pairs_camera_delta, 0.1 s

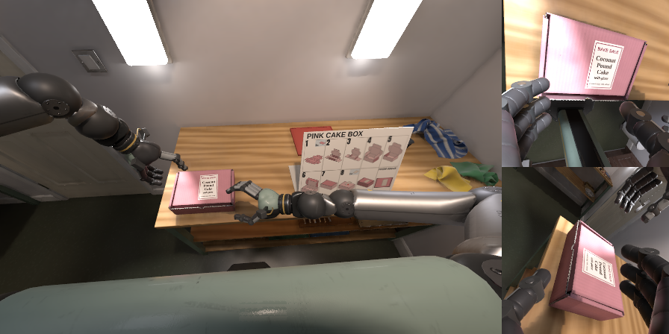R -48 119 550, -92 6 38, -13 -98 -16, 78, tips 0 -49 145, 23 47 147, 0 47 147, -23 47 147. L -269 17 559, 31 50 81, 93 -34 -15, 78, tips 0 49 145, 23 -47 146, 0 -47 147, -23 -47 147. Base. Head -4 54. Camera 1504, 0 -59 -81

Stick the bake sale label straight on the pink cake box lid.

R: position x=+0 y=+0 z=+0 grip=+1 thumb thumb_x=+0 thumb_y=+0 thumb_z=+0 index index_x=+0 index_y=+0 index_z=+0 middle middle_x=+0 middle_y=+0 middle_z=+0 ring ring_x=+0 ring_y=+1 ring_z=+0 | L: position x=-15 y=-2 z=-16 rotation rx=+0.0 ry=+1.0 rz=-0.4 grip=+1 thumb thumb_x=+0 thumb_y=+1 thumb_z=+0 index index_x=+0 index_y=+0 index_z=+0 middle middle_x=+0 middle_y=+0 middle_z=+0 ring ring_x=+0 ring_y=-1 ring_z=-1 | base forward=+0 left=+0 turn_left=+0.0
